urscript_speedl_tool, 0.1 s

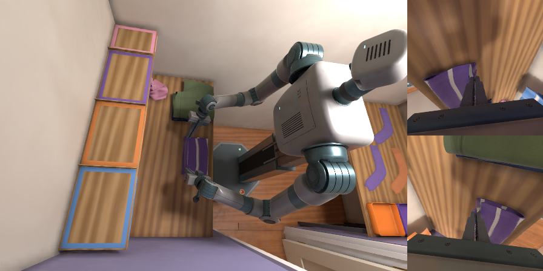R 106 1122 413, -32 83 -46, 94 35 -1, 4. L 104 1125 198, -31 83 47, -94 -35 1, 4. Base. Camera 1202, 16 92 35, 98 -17 0

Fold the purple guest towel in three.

speedl(in_tool([-0.010, 0.086, -0.016, 0.36, -0.02, -0.18]), a=5) # right
rq_move(255) # right
speedl(in_tool([-0.007, -0.088, -0.006, -0.28, -0.03, 0.16]), a=5) # left
rq_move(255) # left
set_base([0.000, 0.000, 0.00])
